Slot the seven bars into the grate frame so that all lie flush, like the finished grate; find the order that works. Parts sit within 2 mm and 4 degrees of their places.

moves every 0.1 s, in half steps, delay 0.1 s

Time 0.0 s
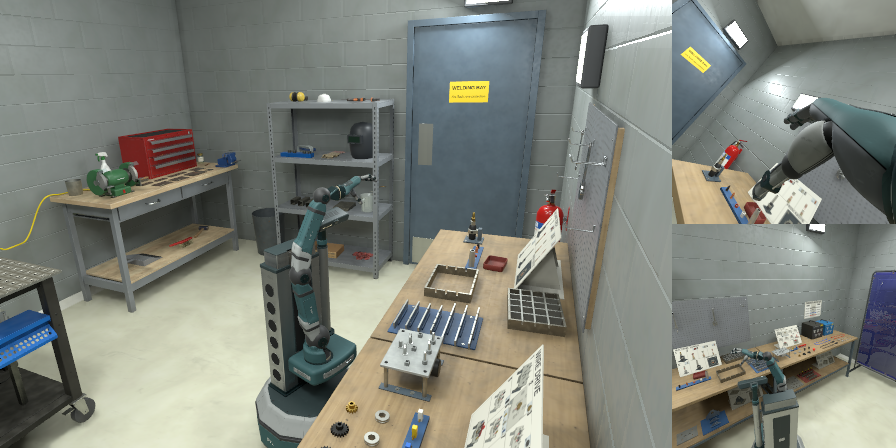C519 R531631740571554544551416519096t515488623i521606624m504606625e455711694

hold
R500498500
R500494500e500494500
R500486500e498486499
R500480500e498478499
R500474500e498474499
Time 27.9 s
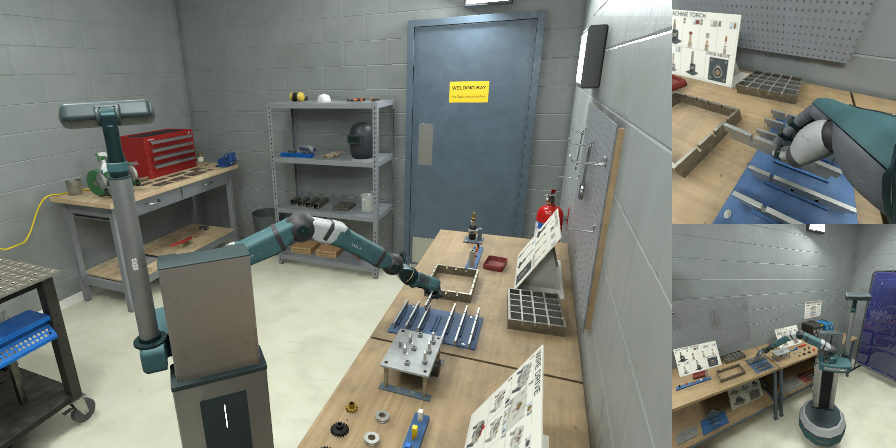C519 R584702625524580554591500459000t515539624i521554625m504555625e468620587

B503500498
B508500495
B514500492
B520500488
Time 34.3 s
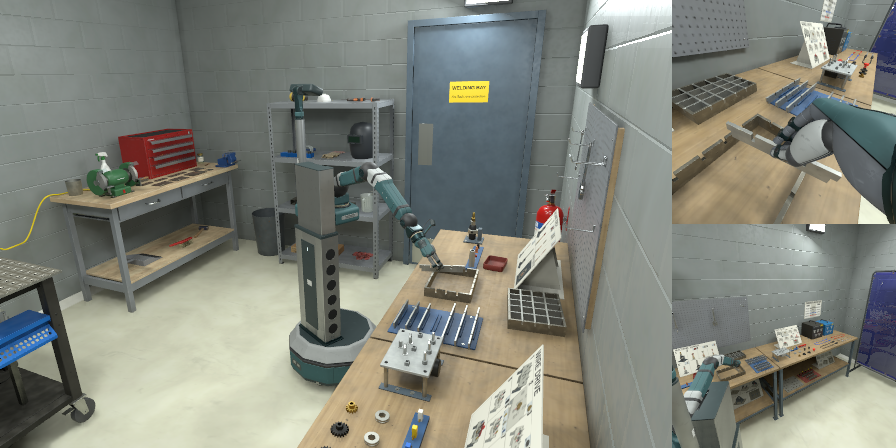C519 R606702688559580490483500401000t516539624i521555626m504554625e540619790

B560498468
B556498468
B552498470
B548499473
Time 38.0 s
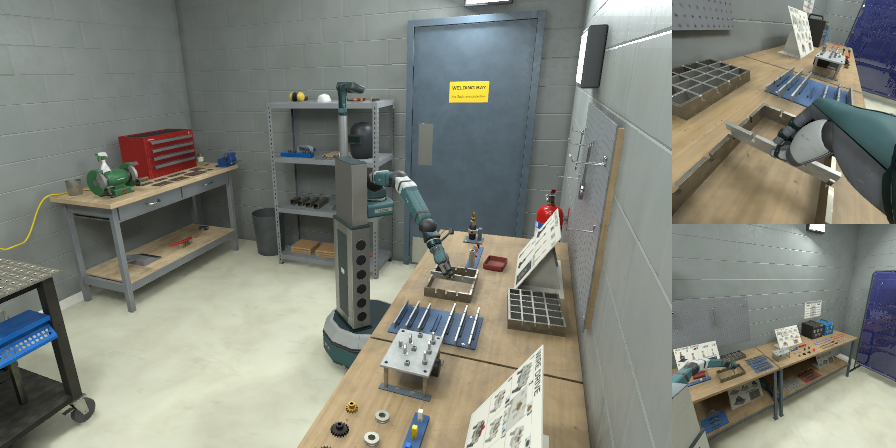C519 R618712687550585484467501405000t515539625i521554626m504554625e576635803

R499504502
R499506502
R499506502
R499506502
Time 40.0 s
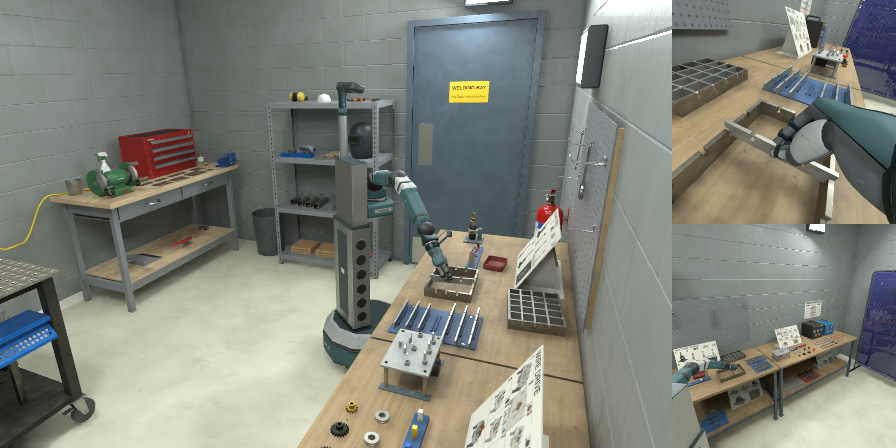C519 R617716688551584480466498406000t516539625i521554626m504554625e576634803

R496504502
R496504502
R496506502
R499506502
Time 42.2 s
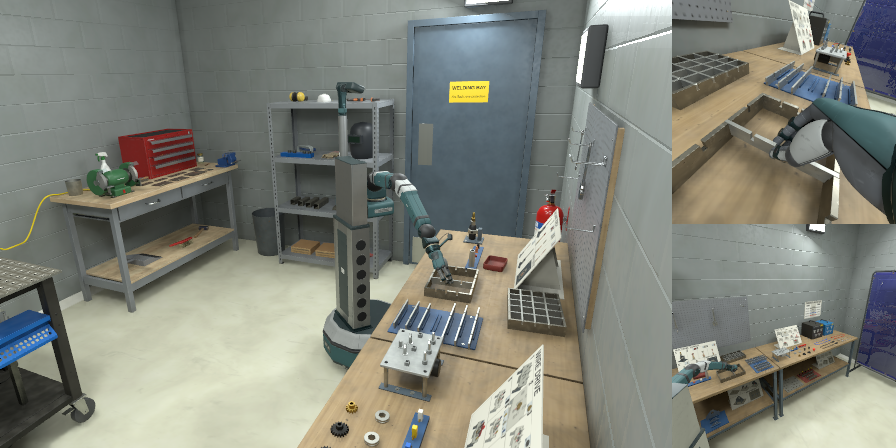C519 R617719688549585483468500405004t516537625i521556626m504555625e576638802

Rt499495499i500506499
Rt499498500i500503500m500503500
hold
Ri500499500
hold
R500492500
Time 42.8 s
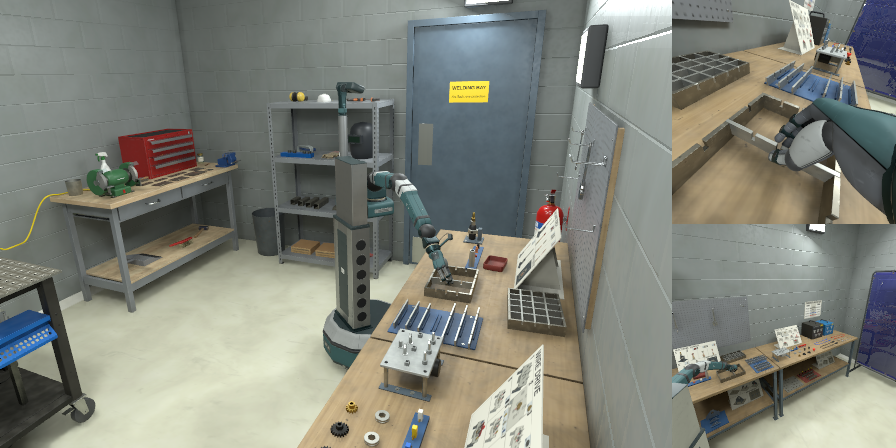C519 R617719688549585483468500405014t515533625i521562626m504561625e576638802

R500480500
R497460500500498503500
R494440498501496506500
R485440496502492511500
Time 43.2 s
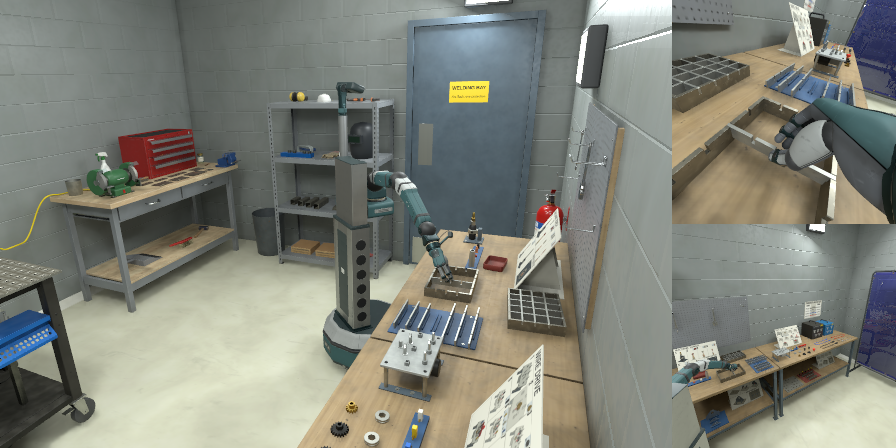C519 R617715688549586483469500405013t515533625i521561625m504561625e576635802

R473460492505486519500
R468478489507484523500
R472490491505486519500
R481496495503490512500
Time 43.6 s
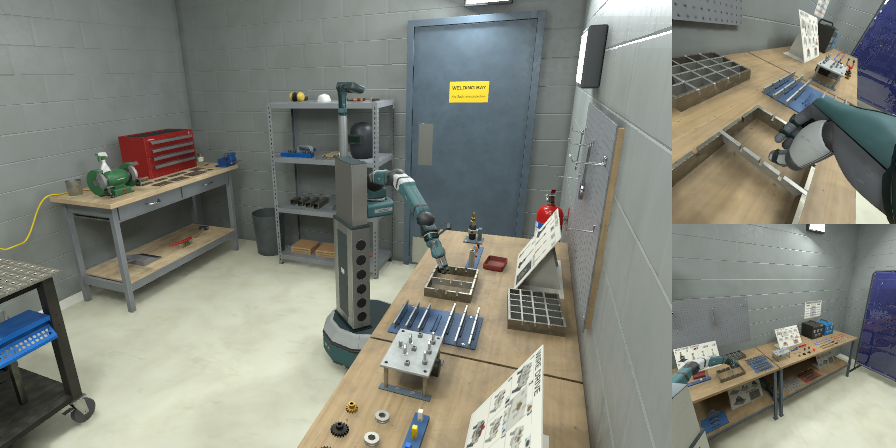C519 R612706687539592490477499403013t515533625i521561625m504561625e574633802

R491500498502494507500
hold
R500500500500500500500
hold
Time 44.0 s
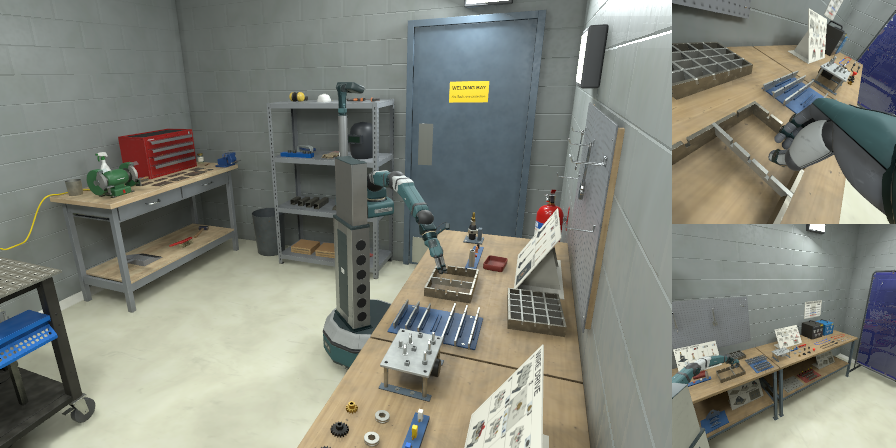C519 R609706686533594494482500402013t515533625i521561625m504561625e573635802

B497500504
B488500515
B476499530
R498500499 B464499545
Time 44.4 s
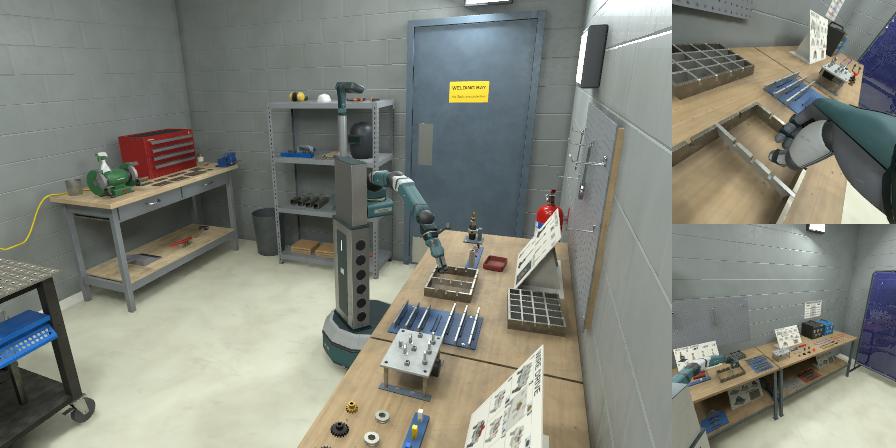C519 R611706687533594494484500401013t515533625i521561625m504561625e572635802

R500500500 B455498556
R502500501 B448497565
B445497569
R500500500 B445497568
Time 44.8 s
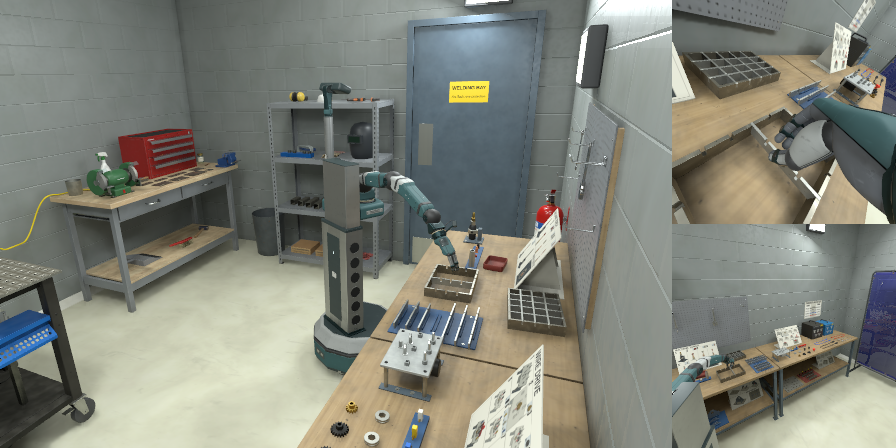C519 R625706693534594500500500400013t515533625i521561625m504561625e568634800

B448497565
B455497558
R500500500 B464498545
B475499530
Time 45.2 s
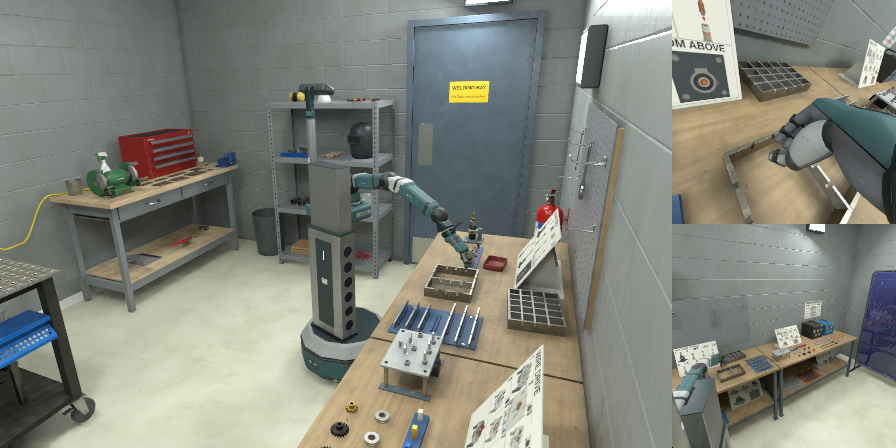C519 R639706703534594507520500402013t515533625i521561625m504561625e563634797

R500500500 B487499514
R498500499 B495499505
B496499502
B492499504
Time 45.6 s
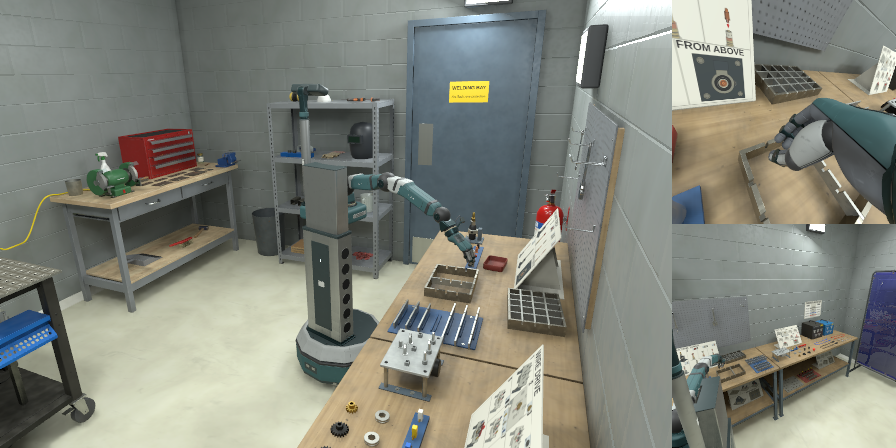C519 R642706705533594508525500403013t515533625i521561625m504561625e561634795

B487499506
B483499507
B479499508
B474499509
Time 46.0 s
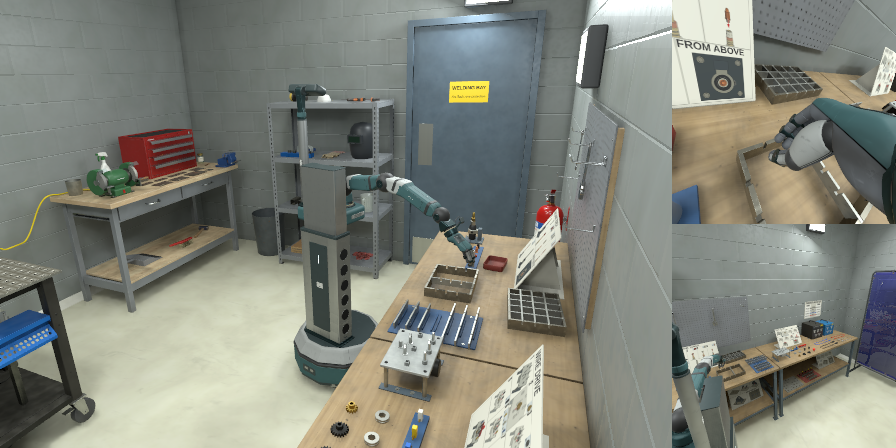C519 R641706704533594509527500404013t515533625i521561625m504561625e558635792

B470499510
B466499512
B463499514
B459499516
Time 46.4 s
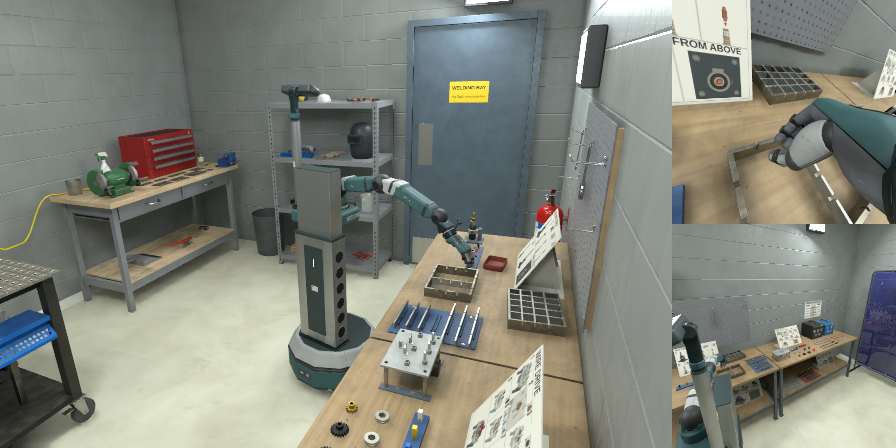C519 R639706701532594510531500405013t515533625i521561625m504561625e552635785

B455499517
B452499519
B449499521
R502500504 B445499522
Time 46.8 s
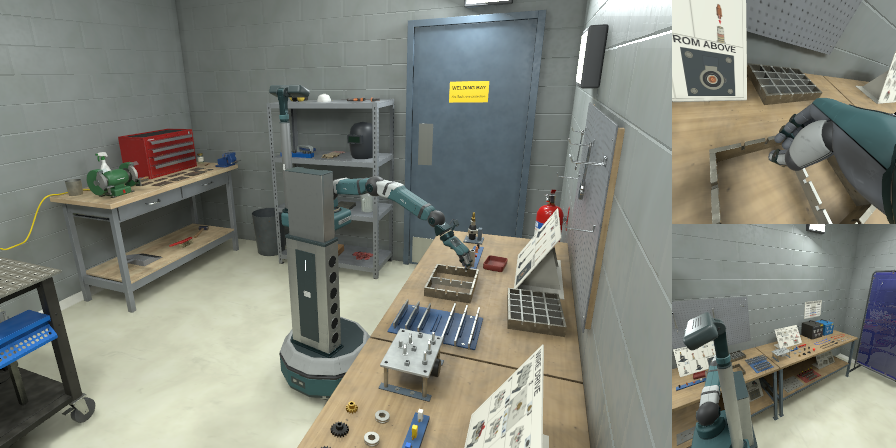C519 R635706695532594512536500407013t515533625i521561625m504561625e543635774

B442499524
B440499526
B438499527
B435499528
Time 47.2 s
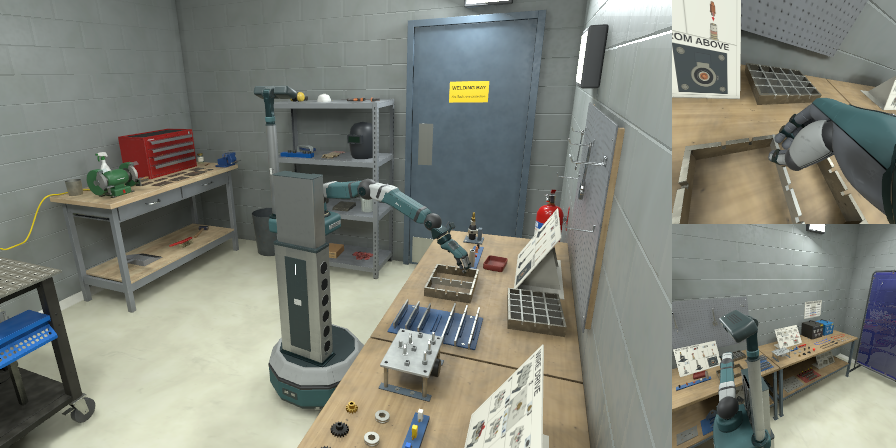C519 R630706687531594515543500410013t515533625i521561625m504561625e533634759

B433498530
B431498532
B430498531
B428498531
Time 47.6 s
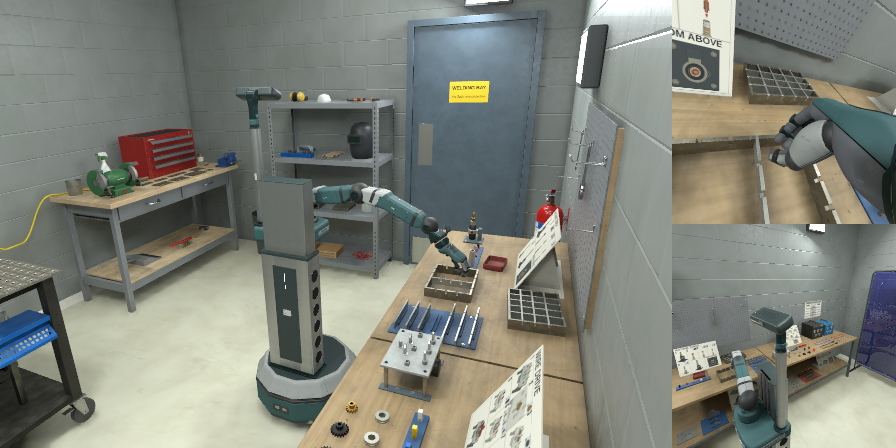C519 R626706678529594517552500414013t515533625i521561625m504561625e522634740

B426498533
B426498533
B425498534
B425498534
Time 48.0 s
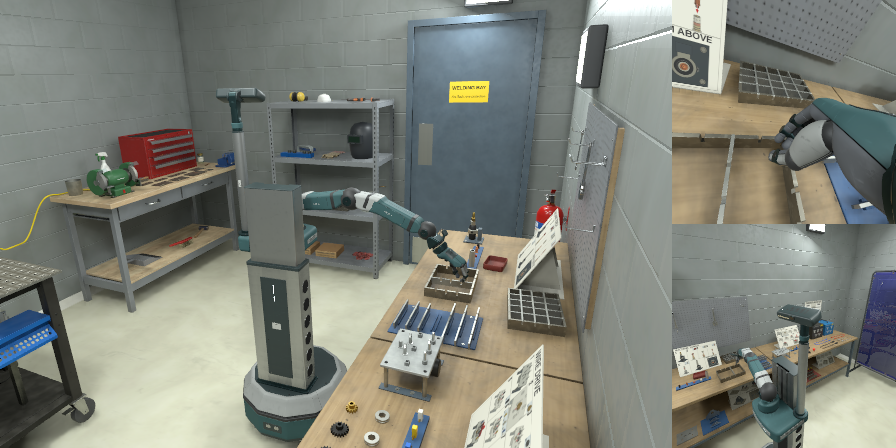C519 R621706666528594520560500420013t515533625i521561625m504561625e513634718

B425497534
B424497534
B424498532
B425498532
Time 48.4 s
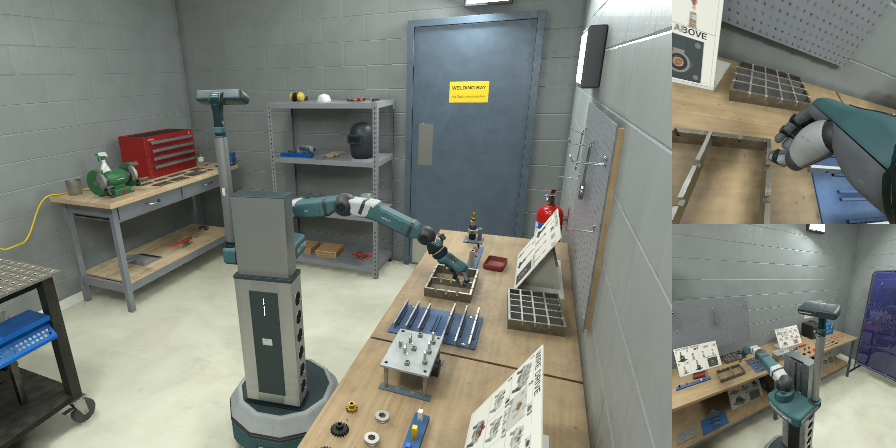C519 R619706655525594523568500427013t515533625i521561625m504561625e505634695

B426497534
B427497534
B429498531
B430498530
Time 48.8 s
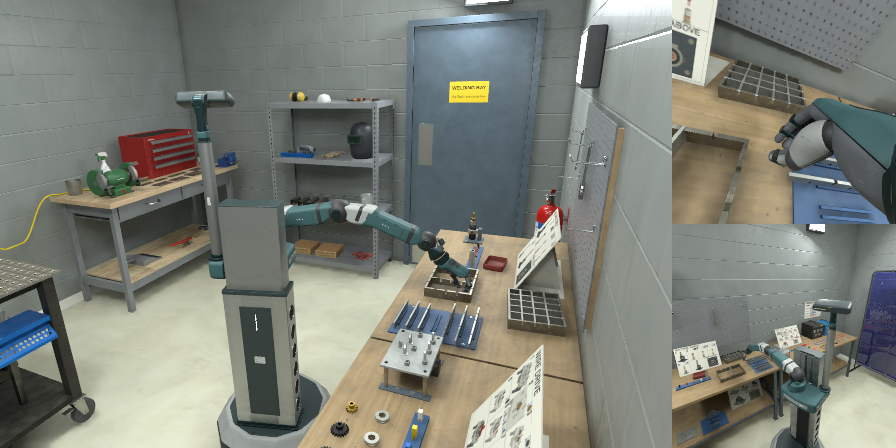C519 R617706643523594525575500434013t515533625i521561625m504561625e500634672

B431498530
B433498529
B435498528
B437498528
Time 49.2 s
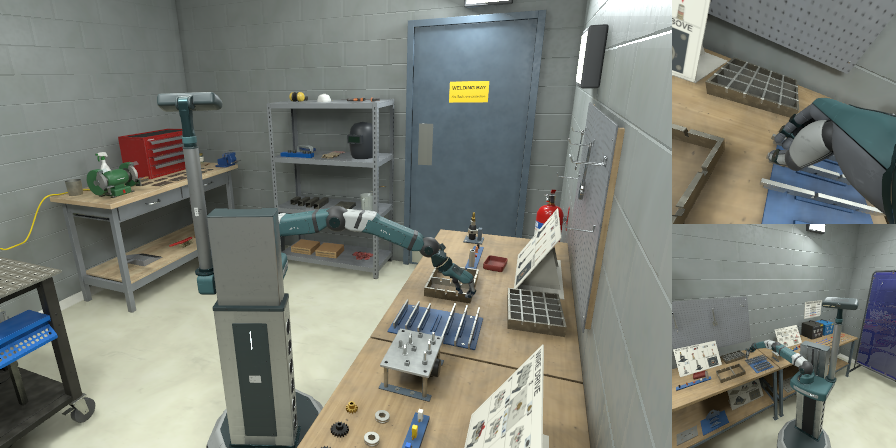C519 R616706632520594527581500441013t515533625i521561625m504561625e497634649

B440498526
B443498524
B446499523
B449499521
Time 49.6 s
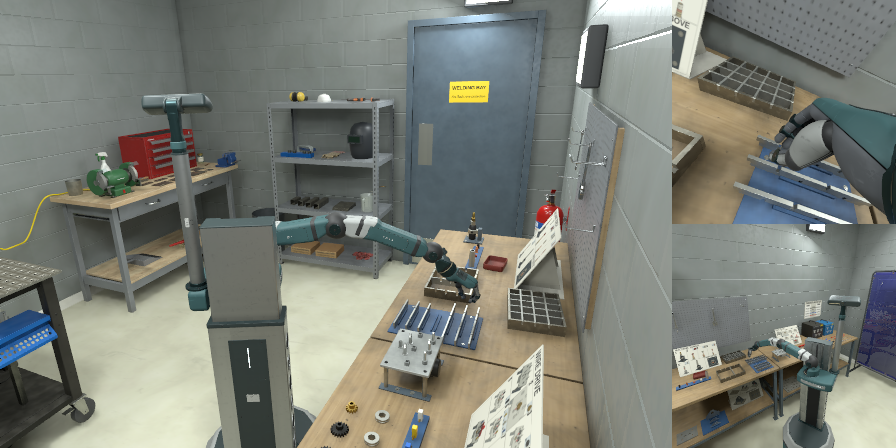C519 R617706623518594529585500448013t515533625i521561625m504561625e496634630

B452499520
B455499519
B459499517
R501500498 B463499516
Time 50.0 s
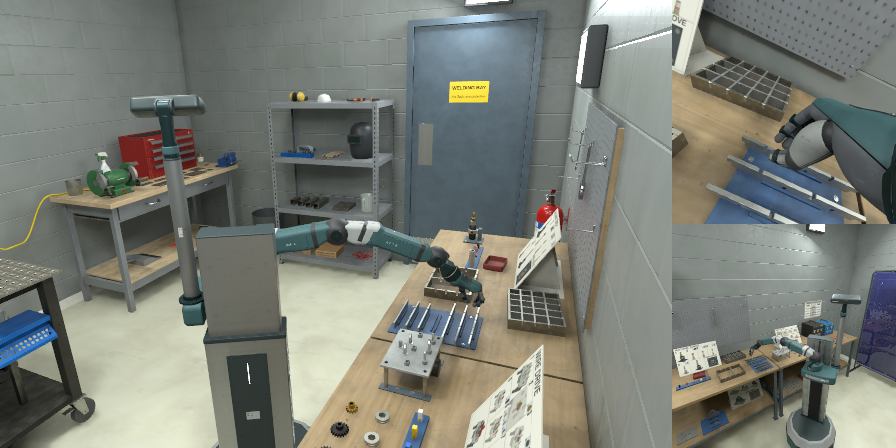C519 R618706614516594530589500454013t515533625i521561625m504561625e497634614

B467499513
B470499511
B474500509
B478500507
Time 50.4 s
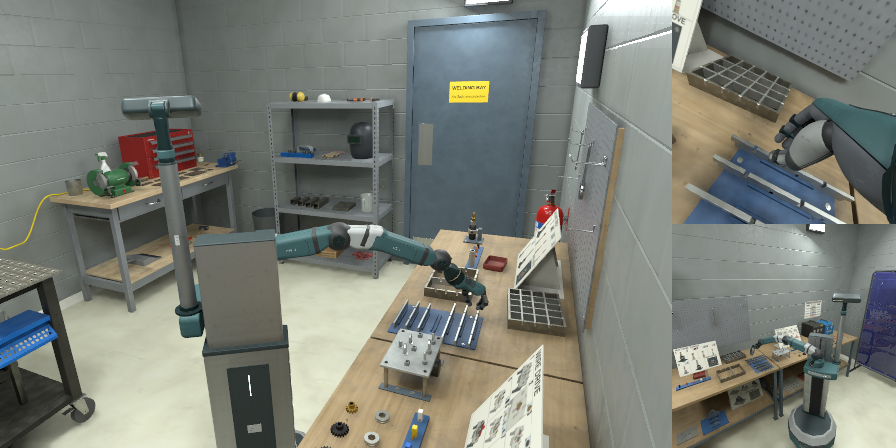C519 R619706609514594531591500458013t515533625i521561625m504561625e498635603

B483500507
R499498502 B487500506
B491500505
hold
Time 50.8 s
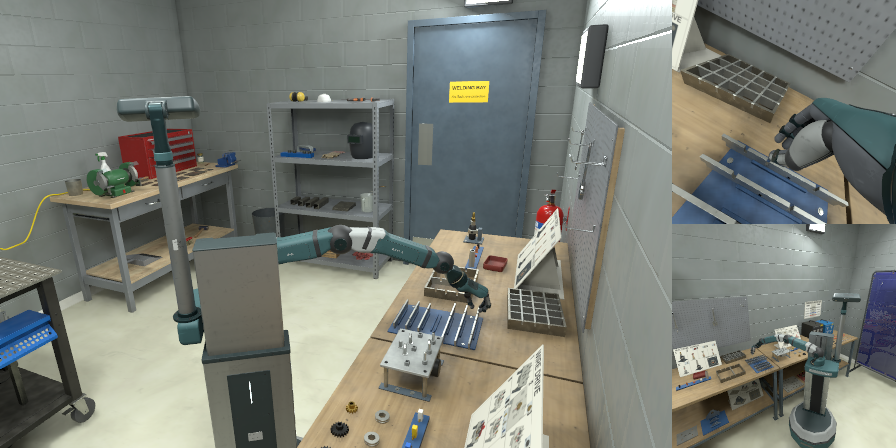C519 R620706605514594531592500460013t515533625i521561625m504561625e499634596

R500500500
hold
hold
hold
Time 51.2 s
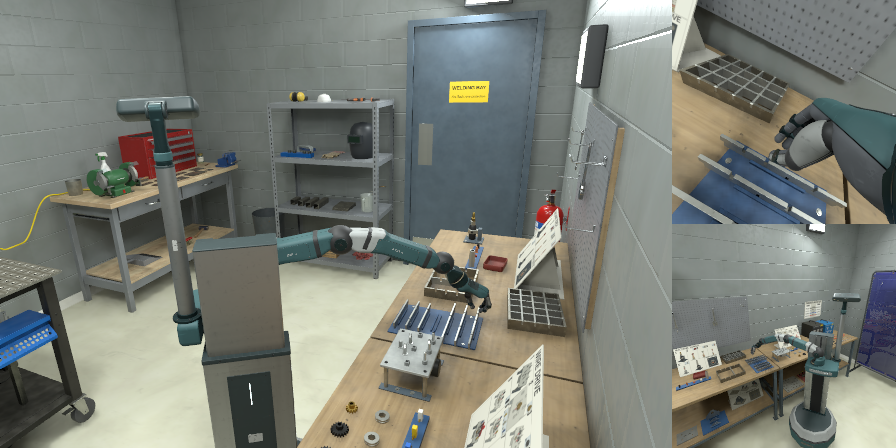C519 R620706605514594531592500460013t515533625i521561625m504561625e499634596

hold
R492516487500502500500 B500500500
R487536475
R488554476499502502500
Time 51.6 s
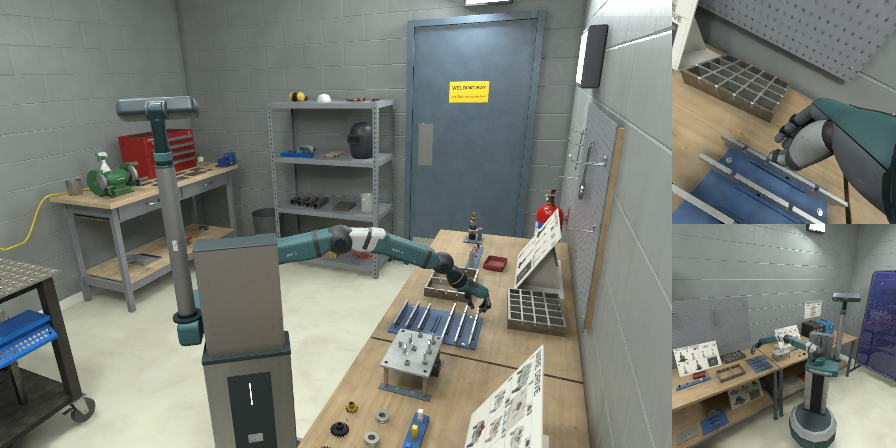C519 R619707604514594531592500460013t515533625i521561625m504561625e499634595

R494562485
R496554492
R498534496
R498516499
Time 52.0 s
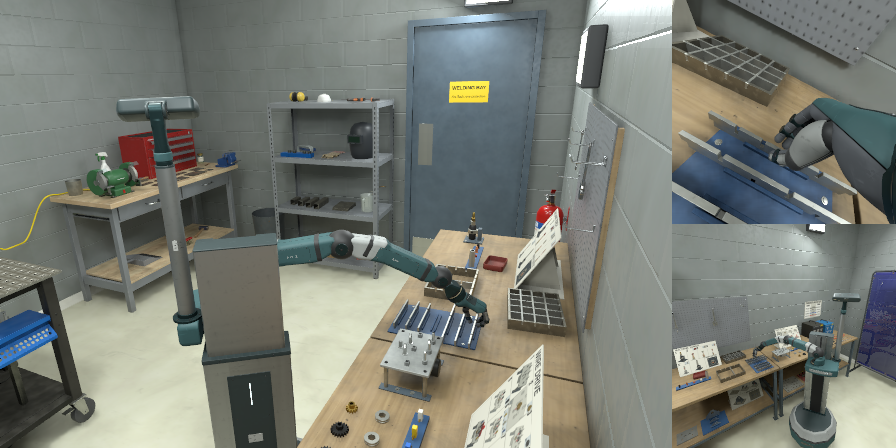C519 R618719601513594530591500459013t515533625i521561625m504561625e500638594

hold
hold
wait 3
R500500497
hold
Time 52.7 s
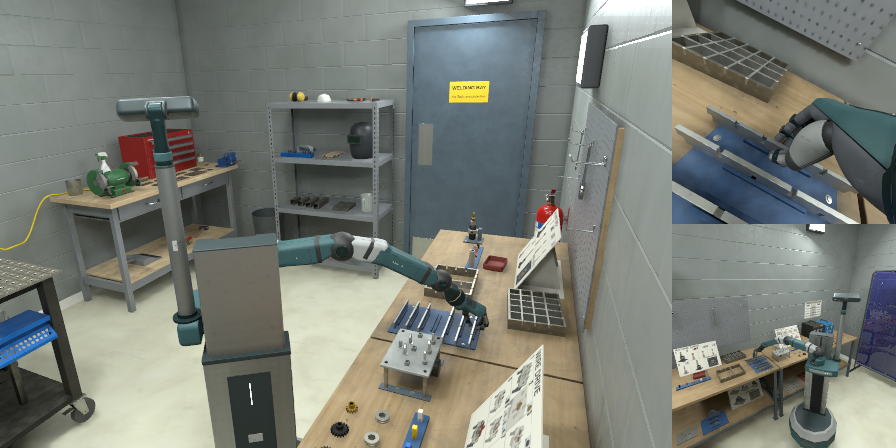C519 R617721600513594530591500459013t515533625i521561625m504561625e500640594

hold
R500498500
hold
Rt500506499i500496500m500495500
hold
R500500503501500498500t500506500i500495500m500495500
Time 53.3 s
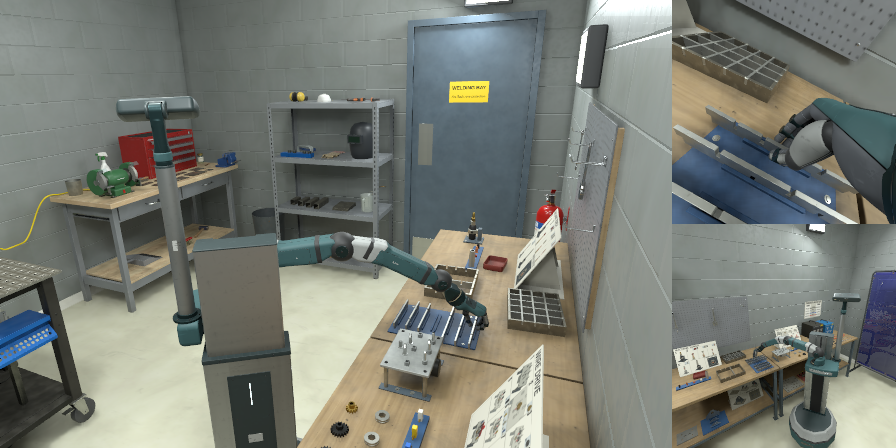C519 R617721600513594530591500459009t515535624i521559625m504559625e500640594

Rt500502500i500495500m500495500
Rt500498500i500495500m501500500
R500500500t500504499i500498499m500499499
Rt501512496i500495497m500497498
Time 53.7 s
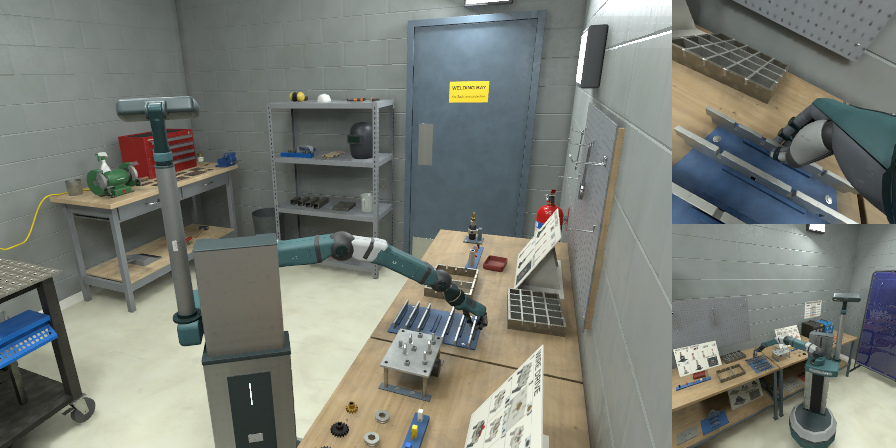C519 R618721600514594530591500459004t515536625i521555626m504556626e500639594

Rt502520493i500491496m500494498
Rt502520492i499489495m500494497
Rt502518493
Ri499488495m501493497
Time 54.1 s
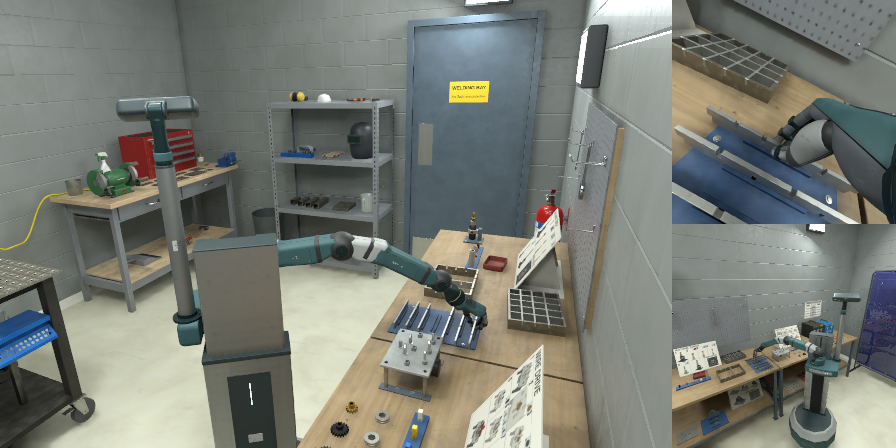C519 R617721600514594530591500459001t515540624i521555625m504555625e500639594

R500496500
R500484500
R500464500
R500436500
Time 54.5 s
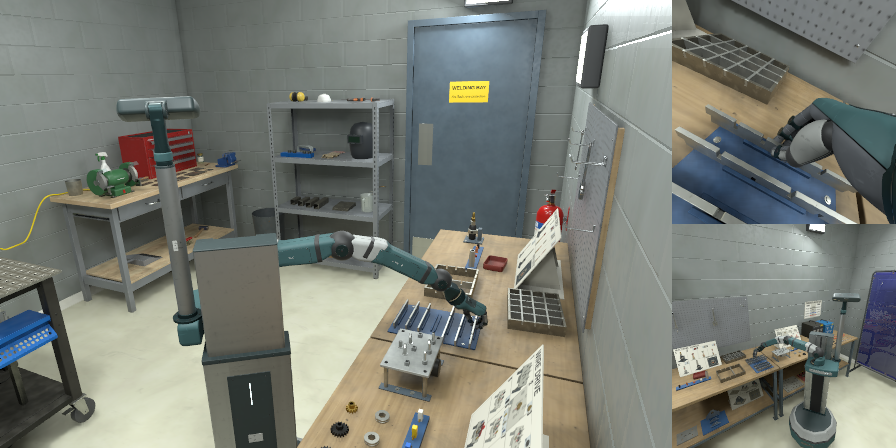C519 R618719600514594530591500459001t515539624i522555625m505555625e500639594

R496418505
R491424536499494502500
R482444569496486502500
R477470593496482502500
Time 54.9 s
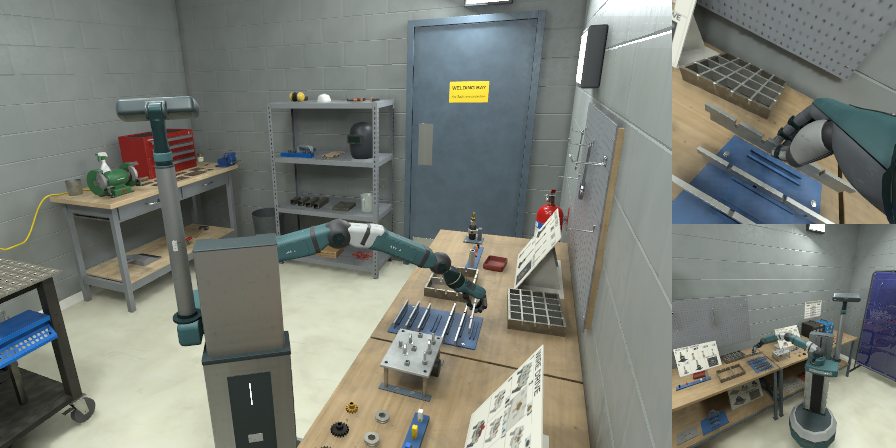C519 R616704605513594530592500462001t515539624i522555625m505555625e498629595

R475488602496480502500
R475496606494478501500
R473498608494478501500
R473496608496478502500
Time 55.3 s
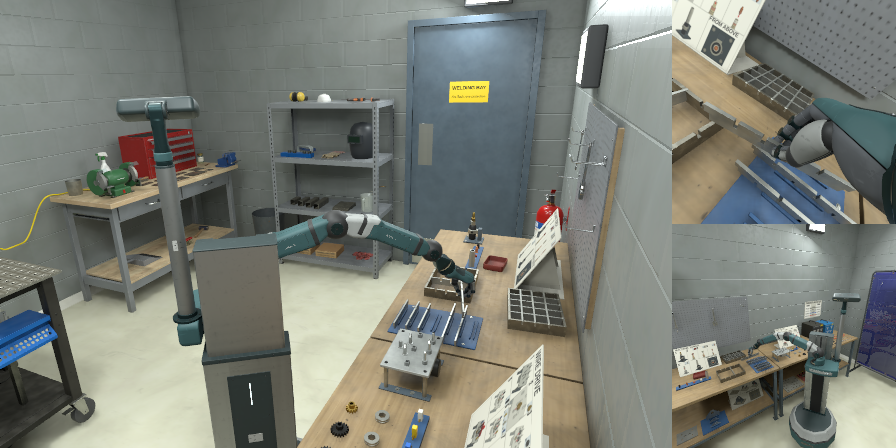C519 R611702627508596528597499476001t515539624i522555625m505555625e496624604

R473496605496480502500
R478496591496482502500
R483498572497486500500
R490498540498492499500
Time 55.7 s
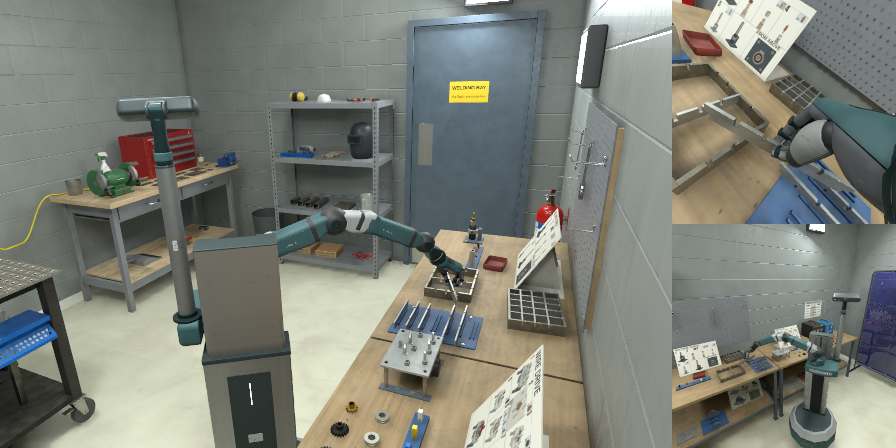C519 R606702648502597526600500491001t515539624i522555625m505555625e494624613

R495496514
hold
hold
hold
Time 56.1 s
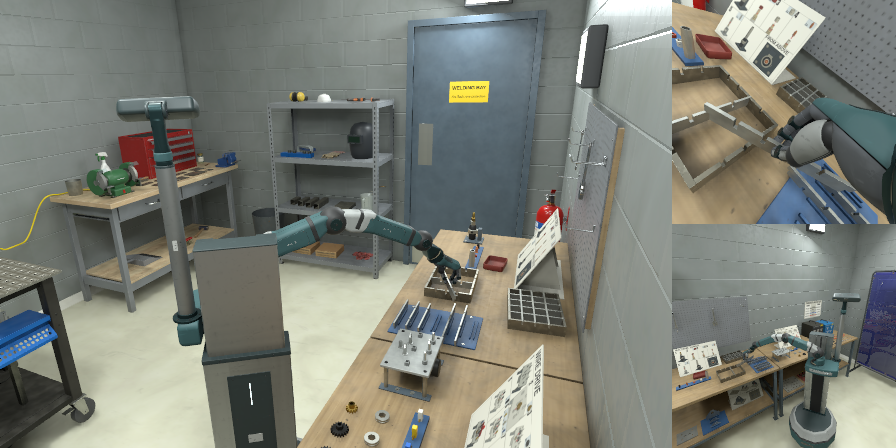C519 R605702651502597526600500493001t515539624i522555625m505555625e494624615

B504500498
B512500495
B521500491
B529500487
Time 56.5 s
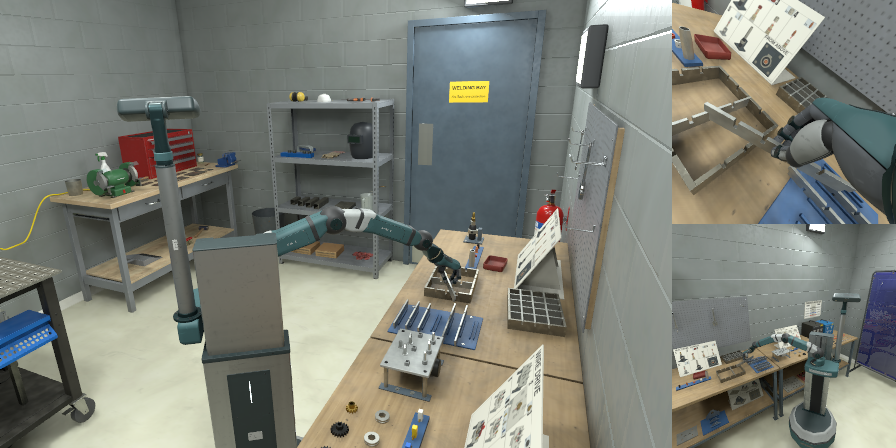C519 R605702652503597526600500492001t515539624i522555625m505555625e493624616

R500498500 B536499484
Rt503518493i499489496m500492496 B543499481
B549499479
R500498500 B555499476
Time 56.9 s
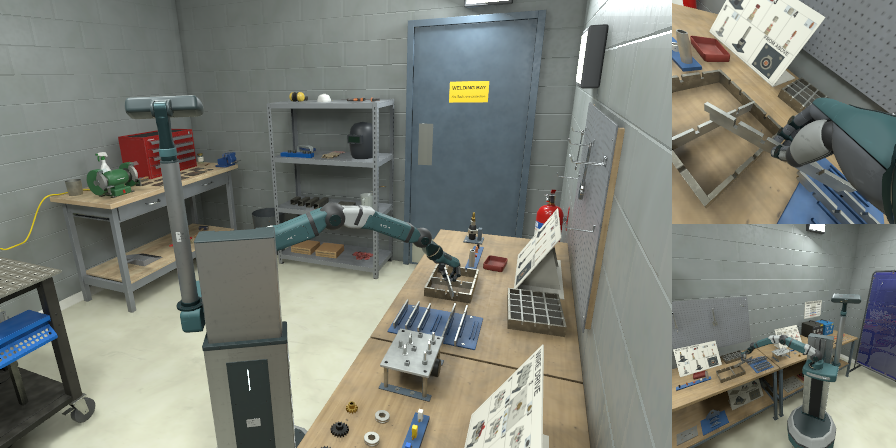C519 R607702658504597526599500486001t516539624i522555625m505555625e493624628

B561499473
B565498470
B567498468
B569498469
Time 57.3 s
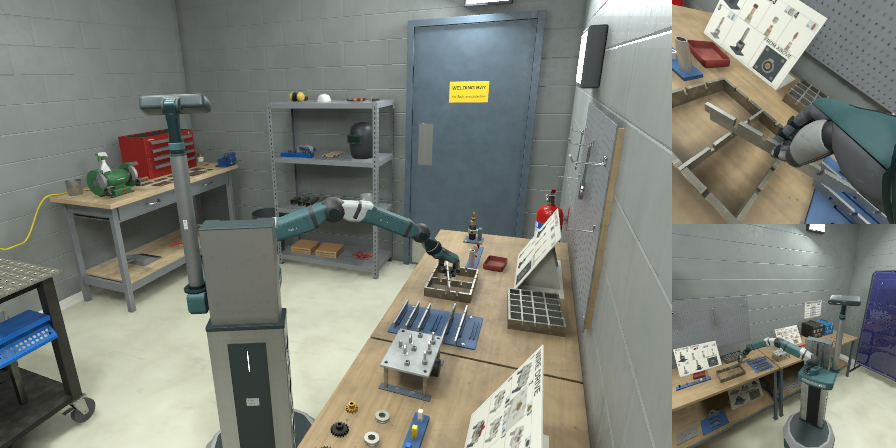C519 R609702668506597525597499478001t516539624i522555625m505555625e494624647

B571498469
B571498468
B570498468
B568498469
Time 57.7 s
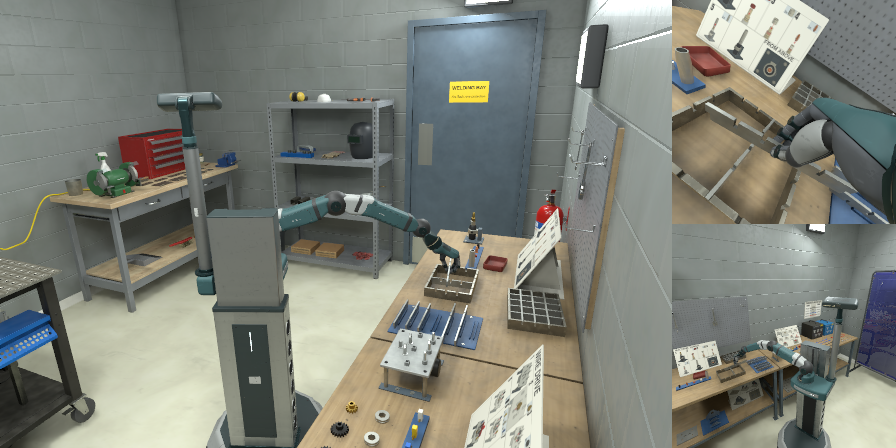C519 R614702680508597524595500469001t516539624i522555625m505555625e496624670

B565498471
B560498473
B555498475
B550499478
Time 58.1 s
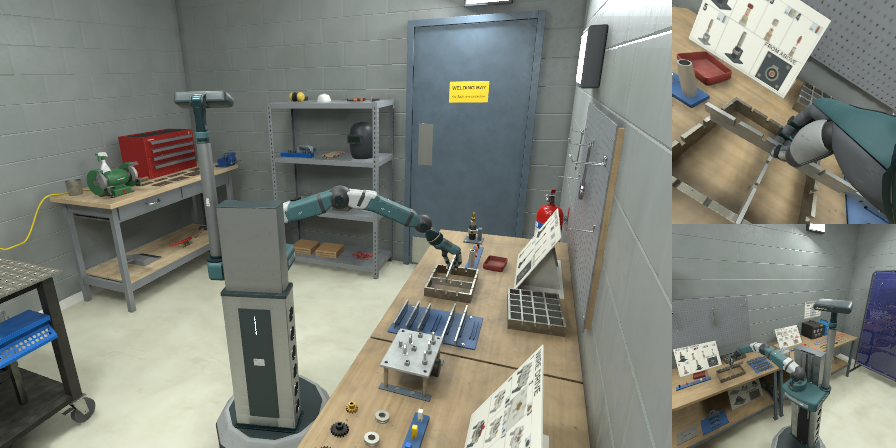C519 R618702690511597523592500460001t516539624i522555625m505555625e501624690

B544499482
R499496502 B536499484
R498496499 B528499487
B520500492
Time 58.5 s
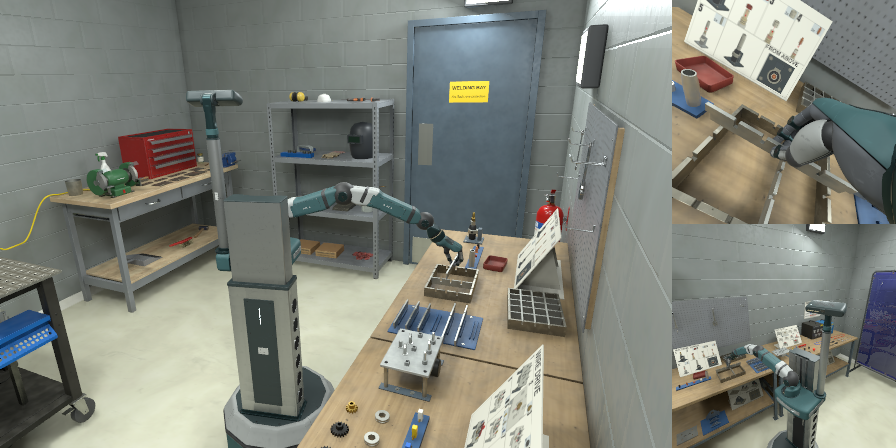C519 R622702696512597523589500455001t516539624i522555625m505555625e505624704

B512500496
hold
hold
R492506487496496499500 B500500500
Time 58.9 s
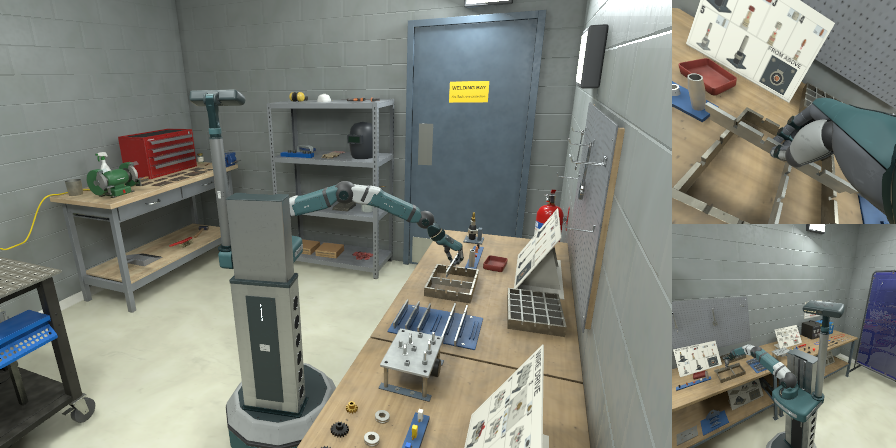C519 R623702699512597523589500454001t516539624i522555625m505555625e506624709

R487518478491492498500
R489524479491494498500
R491524483493496500500
R493522490
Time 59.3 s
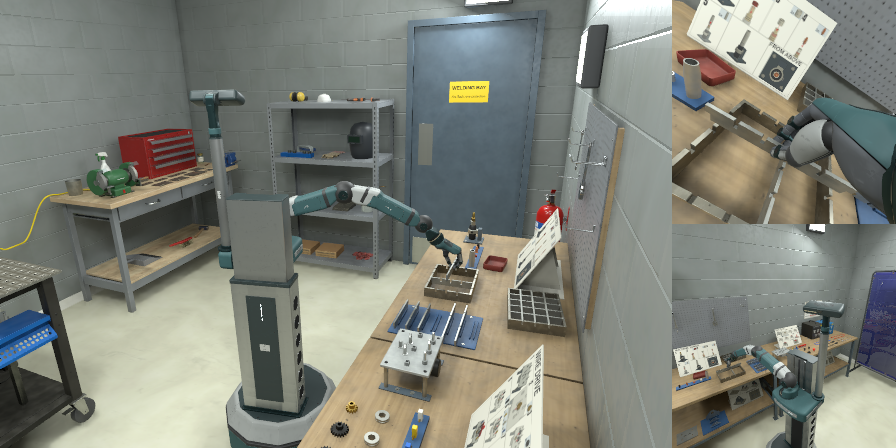C519 R621706695512598518591496458001t516539624i522555625m505555625e506624708

R497514498
R498506499
R498500499500500500500
hold
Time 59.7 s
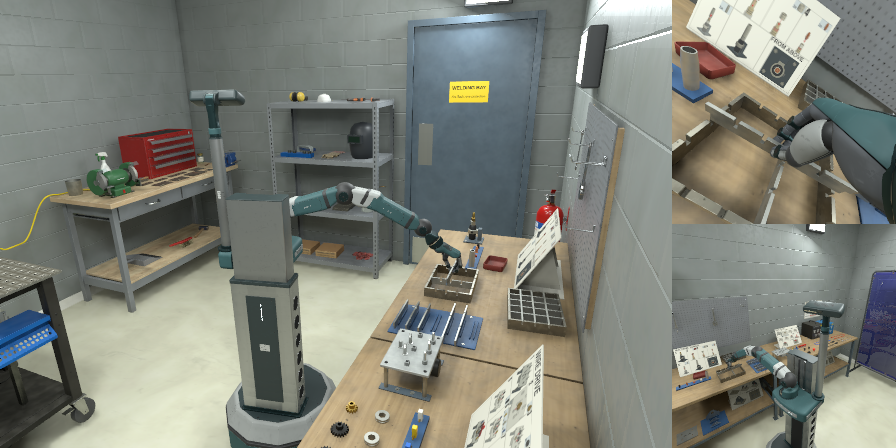C519 R620709694512598517591496459001t516539624i522555625m505555625e506625707

hold
R500500500498500499500
R500502503500498497500
R500502503
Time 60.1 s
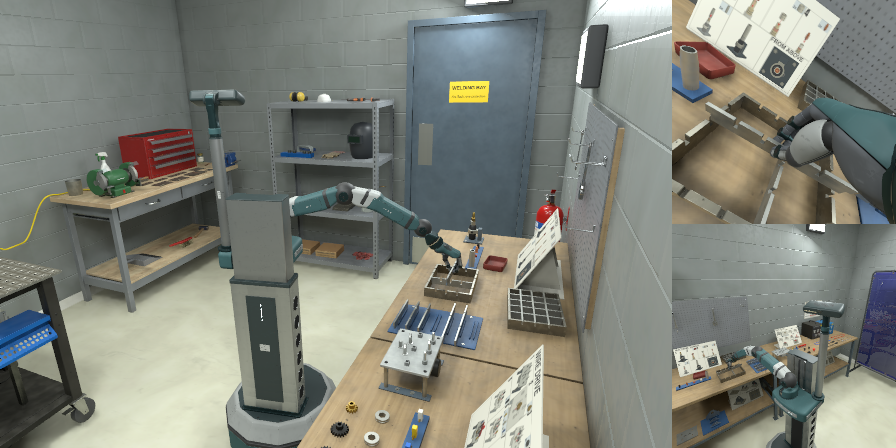C519 R620710694512598517591495459001t516539624i522555625m505555625e506625707

R500502500
R500502497500500500500
R501500498
R497500500t504518493i498489495m500492495
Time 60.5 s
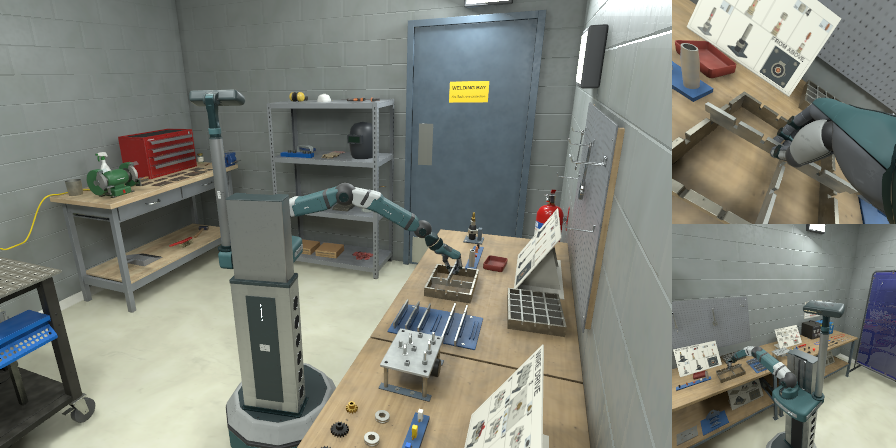C519 R621711694513598517591495459001t516539624i522555625m505555625e506626707

R496500502
R498498499
R501500498
hold
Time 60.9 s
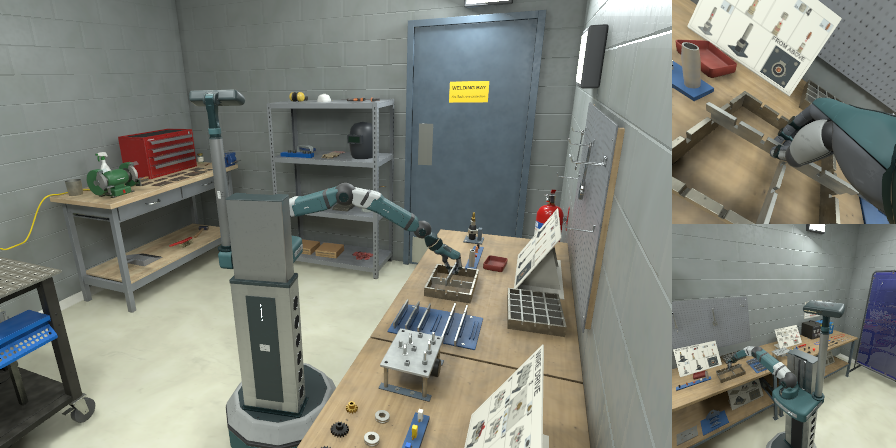C519 R620711694513598517591495460001t516539624i521555625m505555625e506626707

R497500500
R497500500
R498500499
hold
